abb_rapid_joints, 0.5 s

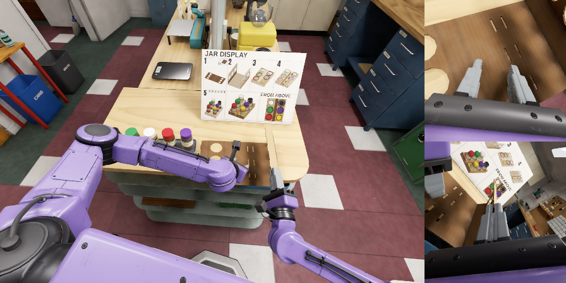R joints 19 52 104 126 -85 73 17, 448 -105 99, 98 21 0, 9 -43 90, 1. L joints 68 33 77 113 -3 75 62, 491 12 20, 65 -23 -73, -33 -94 0, 44. Torso joints 834. Base. Camera 119 19 660, 57 16 -81, 27 -96 0
T_ROB_R: MoveAbsJ [19.1,52.1,104.3,126.3,-85.2,73.4,16.9], vmax, fine, tool0;
T_ROB_R: g_MoveTo 1.3;
T_ROB_L: MoveAbsJ [68.4,32.5,77.1,113.1,-2.9,75.2,62.1], vmax, fine, tool0;
T_ROB_L: g_MoveTo 44.2;
Set_torso [833.6];
Set_base [0.0,0.0,0.0];

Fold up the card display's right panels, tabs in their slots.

T_ROB_R: MoveAbsJ [19.6,48.3,102.2,123.6,-86.7,75.1,-10.4], vmax, fine, tool0;
T_ROB_R: g_MoveTo 0.0;
T_ROB_L: MoveAbsJ [68.1,32.3,76.8,112.3,-1.8,75.0,61.7], vmax, fine, tool0;
Set_torso [832.2];
Set_base [0.1,0.0,0.0];
